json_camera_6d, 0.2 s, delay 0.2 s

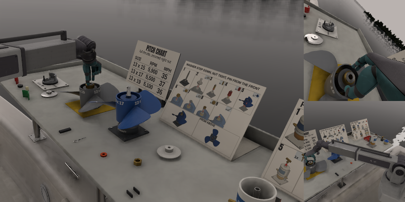R -303 -100 1511, -3 92 39, 3 -39 92, 55, tips 15 12 122, 24 82 123, 6 83 123, -8 31 78, -18 32 71. Base. Camera 1470, 4 -92 -39
{"arm": {"position": [-0.303, -0.100, 1.511], "rotation": [-0.999, -0.045, 0.018, 0.034, -0.393, 0.919], "gripper": 0.055, "thumb": [0.015, 0.012, 0.122], "index": [0.024, 0.082, 0.123], "middle": [0.006, 0.083, 0.123], "ring": [-0.008, 0.031, 0.078], "little": [-0.018, 0.032, 0.071]}, "base": [0.000, 0.000, 0.000]}

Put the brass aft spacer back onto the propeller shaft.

{"arm": {"position": [-0.304, -0.086, 1.518], "rotation": [-0.999, -0.045, 0.018, 0.034, -0.394, 0.918], "gripper": 0.053, "thumb": [0.015, 0.013, 0.122], "index": [0.024, 0.081, 0.123], "middle": [0.006, 0.082, 0.123], "ring": [-0.009, 0.031, 0.078], "little": [-0.018, 0.032, 0.071]}, "base": [0.000, 0.000, 0.000]}
